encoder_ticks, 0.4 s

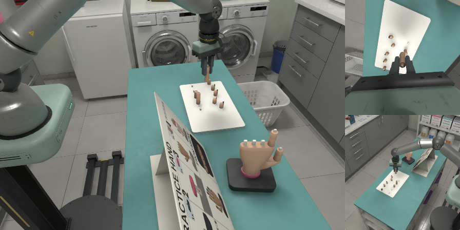R joints -17 50 1 71 -1 59 83, 653 192 179, 0 0 -100, -91 -42 0, 16. Torso joints 593. Base. Camera 451 -583 623, 6 77 -64, 99 -12 -5
1856,2620,2060,2857,2035,2716,2997,16,593,0,0,2048

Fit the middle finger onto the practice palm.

1984,2601,2108,2864,1991,2732,2756,0,593,0,0,2048
